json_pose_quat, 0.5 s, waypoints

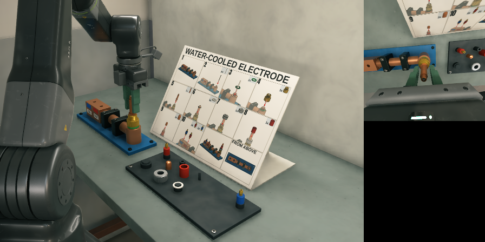R 511 274 126, 0 0 -100, -16 -99 0, 29. Base. Camera -155 -508 555, 68 60 -42, 66 -75 0
{"arm": {"position": [0.511, 0.274, 0.126], "rotation": [0.001, 0.997, -0.082, -0.001], "gripper": 0.029}, "base": [0.000, 0.000, 0.000]}

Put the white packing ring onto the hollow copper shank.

{"arm": {"position": [0.513, 0.272, 0.180], "rotation": [0.001, 0.997, -0.082, -0.003], "gripper": 0.042}}
